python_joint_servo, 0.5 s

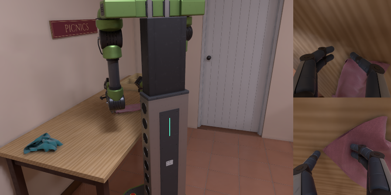R joints -18 4 89 -39 -70 -116, 537 -153 20, 6 -5 -100, -77 64 -8, 77, tips 0 -65 146, 12 28 147, -12 29 147. L joints -11 -6 107 -8 -74 -165, 442 161 48, -20 -1 -98, 98 7 -20, 39, tips 0 28 145, 12 -28 147, -12 -28 147. Torso joints 708. Base. Camera -1133 547 726, 86 -37 -34, -41 -91 -3
right.servo_j([-0.312, 0.066, 1.554, -0.686, -1.220, -2.027])
right.gripper.move(0.077)
right.move_thumb(0.000, -0.065, 0.146)
right.move_index(0.012, 0.028, 0.147)
right.move_middle(-0.012, 0.029, 0.147)
left.servo_j([-0.186, -0.101, 1.866, -0.133, -1.289, -2.881])
left.gripper.move(0.039)
left.move_thumb(0.000, 0.028, 0.145)
left.move_index(0.012, -0.028, 0.147)
left.move_middle(-0.012, -0.028, 0.147)
torso.move(0.708)
base.move(0.000, 0.000, 0.000)

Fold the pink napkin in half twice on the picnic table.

right.servo_j([-0.314, 0.066, 1.548, -0.692, -1.217, -2.023])
right.gripper.move(0.075)
right.move_thumb(0.000, -0.064, 0.145)
right.move_index(0.012, 0.027, 0.147)
right.move_middle(-0.012, 0.027, 0.147)
left.servo_j([-0.186, -0.129, 2.018, -0.130, -1.198, -2.823])
left.gripper.move(0.040)
left.move_thumb(0.000, 0.029, 0.146)
left.move_index(0.012, -0.027, 0.147)
left.move_middle(-0.012, -0.027, 0.147)
